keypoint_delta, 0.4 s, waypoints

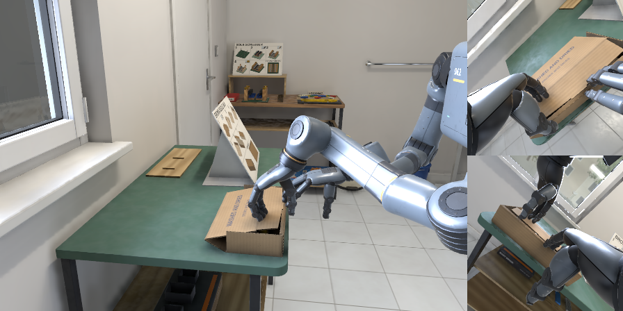R 200 437 936, -36 93 3, -93 -36 2, 96, tips 17 -13 122, 28 99 125, 6 108 125, -18 107 122. L 105 404 845, 16 99 -3, 95 -17 -27, 53, tips 17 -10 124, 26 -79 125, 6 -81 124, -16 -83 121. Base. Camera 489, 0 29 96, 100 1 0

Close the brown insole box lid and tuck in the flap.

R489519505513494501527520503t500500500i499492502m500481502r500500500 L497510500514494498506502499t500500500i500495500m500498501r500500500 B500500500
